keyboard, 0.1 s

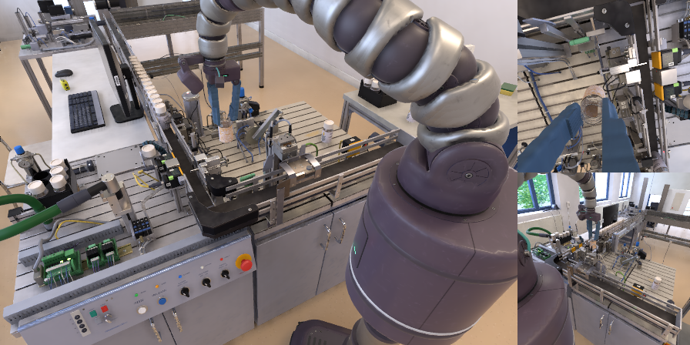R -133 520 887, -2 100 3, -92 -1 -40, 37. Camera 1604, 0 64 76, 100 1 0

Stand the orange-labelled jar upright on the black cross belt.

> d21 w8 e1 x37
